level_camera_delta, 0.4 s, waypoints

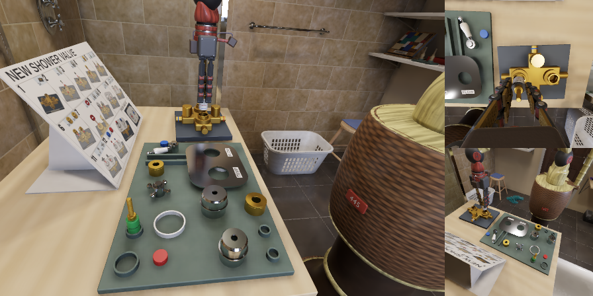R -44 230 725, 0 100 0, -21 0 98, 28. Camera 372, 4 51 86, 100 -8 0

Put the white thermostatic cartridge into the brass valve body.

R502509502500500500495
